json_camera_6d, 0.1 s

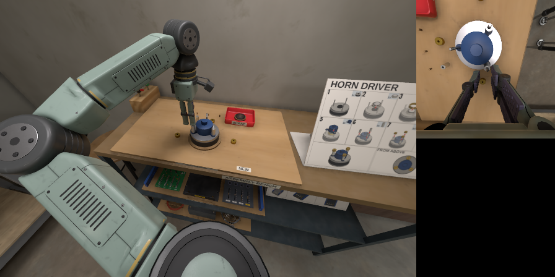R -66 -77 517, 0 71 70, -17 69 -70, 23. Base. Camera 437, 0 -71 -70
{"arm": {"position": [-0.066, -0.077, 0.517], "rotation": [0.986, 0.118, -0.120, -0.168, 0.692, -0.702], "gripper": 0.023}, "base": [0.000, 0.000, 0.000]}

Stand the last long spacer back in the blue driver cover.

{"arm": {"position": [-0.064, -0.107, 0.530], "rotation": [0.943, 0.235, -0.237, -0.334, 0.662, -0.671], "gripper": 0.023}, "base": [0.000, 0.000, 0.000]}
